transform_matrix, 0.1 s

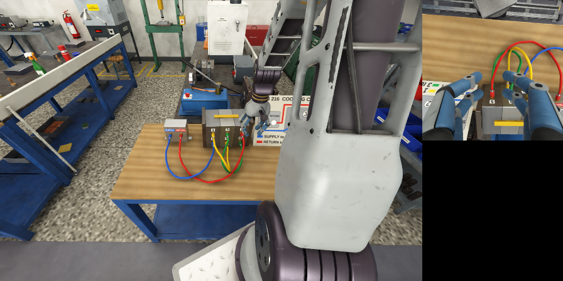R 574 -226 1089, 0 0 -100, 35 94 0, 35, tips 18 -26 147, 18 26 147, -18 26 147, -18 -26 147. Base. Head -25 45. Camera 175 156 1547, 64 -30 -71, -42 -91 0
matrix: -0.938 0.346 -0.001 0.574 0.346 0.938 -0.001 -0.226 0.001 -0.002 -1.000 1.089; gripper: 0.035; thumb: 0.018 -0.026 0.147; index: 0.018 0.026 0.147; middle: -0.018 0.026 0.147; ring: -0.018 -0.026 0.147
base: 0.000 0.000 0.000
head: -0.437 0.785

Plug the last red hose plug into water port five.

done
